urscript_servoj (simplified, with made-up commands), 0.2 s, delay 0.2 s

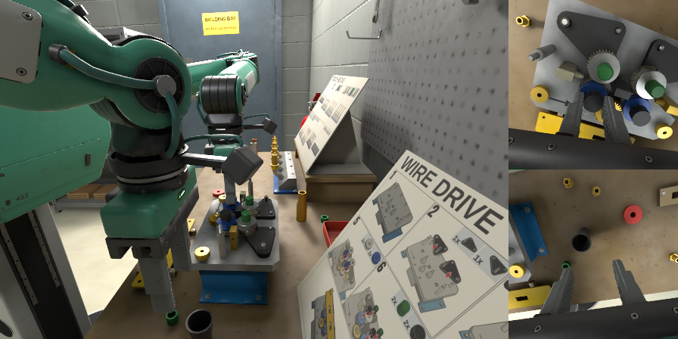R joints 123 39 -125 112 110 -70 50, 534 -188 163, 0 0 -100, 21 -98 0, 48. L joints 99 33 -99 115 -85 83 -78, 496 89 129, 0 0 -100, 36 -93 0, 24. Torso joints 569. Base. Camera 693 -383 379, -27 90 -36, 96 27 -4
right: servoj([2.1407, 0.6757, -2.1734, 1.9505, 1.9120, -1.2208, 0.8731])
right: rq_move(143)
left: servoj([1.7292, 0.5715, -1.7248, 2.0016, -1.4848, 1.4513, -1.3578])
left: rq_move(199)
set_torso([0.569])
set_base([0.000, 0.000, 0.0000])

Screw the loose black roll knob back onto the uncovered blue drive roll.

right: servoj([2.1388, 0.6757, -2.1746, 1.9507, 1.9100, -1.2187, 0.8735])
left: servoj([1.7003, 0.5736, -1.6945, 1.9982, -1.4964, 1.4753, -2.3645])
left: rq_move(255)
set_torso([0.570])
set_base([0.000, 0.000, -0.0002])
